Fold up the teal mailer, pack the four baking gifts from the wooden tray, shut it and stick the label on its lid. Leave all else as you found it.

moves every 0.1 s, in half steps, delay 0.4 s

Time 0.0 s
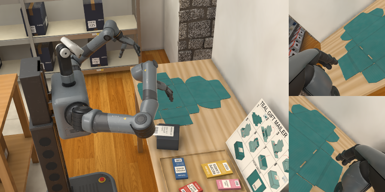C535 R513768624501600500597499525096t517487622i529606624m506607625r482607621e493736529 L469757726501600499403500475096t517513622i529394623m506393625r482393621e378769725

hold
R500496500 L500496500
R500488500e500490500 L500488500e500488500
R500478500e500478500 L500478500e500478500
R500468500e500466500 L498468500e498468500
R500458498e500460500 L498458500e502460500
R500450498e500454500 L500450500e504454503
R500452500e500456500 L500452498e504454503
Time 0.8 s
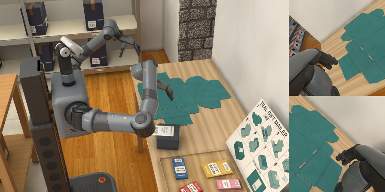C535 R513766624501600500597499525096t517487622i529606624m506607625r482607621e493735529 L469755726501600499403500475096t517513622i529394623m506393625r482393621e378768725

R500456500e500460502 L500456498e502458500
R498460500e500460500 L500460500e500460500
R498464500e500462500 L500464500e498462500
R500464500e500462500 L500464500e498464500
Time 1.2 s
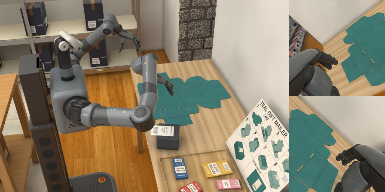C535 R513757624501600500597499525096t517487622i529606624m506607625r482607621e493727529 L469746726501600500403500475096t517513622i529394623m506393625r482393621e378759725

R500460500e500462500 L500460500e500462500
R500460500e500462500 L500460500e500462500
R500462500e500462500 L500462500e500462500
R500464500e500462500 L500464500e500464500
